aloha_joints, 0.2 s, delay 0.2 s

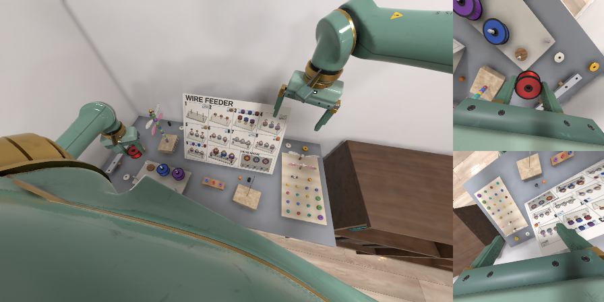R joints 109 10 -105 82 -103 96 -140, 475 -9 324, 0 0 -100, 0 100 0, 110. L joints -29 44 33 111 91 -117 74, 233 529 107, 0 1 -100, -66 75 0, 49. Torso joints 418. Base. Head 27 57. Camera 103 32 641, 48 24 -84, 45 -89 0
[-0.504, 0.767, 0.581, 1.940, 1.588, -2.048, 1.294, 0.44, 1.898, 0.167, -1.828, 1.432, -1.791, 1.683, -2.444, 1.00, 0.418, 0.000, 0.000, 0.000, 0.465, 0.999]

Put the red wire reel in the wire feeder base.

[-0.550, 0.718, 0.508, 2.073, 1.525, -2.024, 1.421, 0.35, 1.899, 0.167, -1.828, 1.433, -1.791, 1.683, -2.444, 1.00, 0.418, 0.000, 0.000, 0.000, 0.465, 0.999]
